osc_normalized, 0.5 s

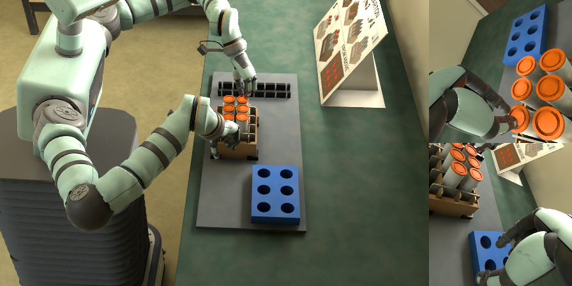R 485 -214 172, 0 0 -100, 71 70 0, 23, tips 13 15 105, 12 64 105, 5 37 62. L 523 38 146, -1 0 -100, -71 70 0, 0, tips 13 -30 104, 13 -49 105, 5 -37 63. Base. Camera 545 -1227 1146, -6 73 -68, 100 7 -2

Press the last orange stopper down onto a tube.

[-0.011, 0.000, 0.006, 0.000, 0.000, 0.000, 0.43, 0.000, 0.000, 0.000, 0.000, 0.000, 0.000, 0.000, 0.000, 0.000, -0.011, 0.016, 0.064, 0.000, 0.000, 0.000, 0.92, -0.001, 0.022, -0.002, -0.006, -0.014, 0.000, 0.000, 0.000, 0.000, 0.000, 0.000, 0.000]
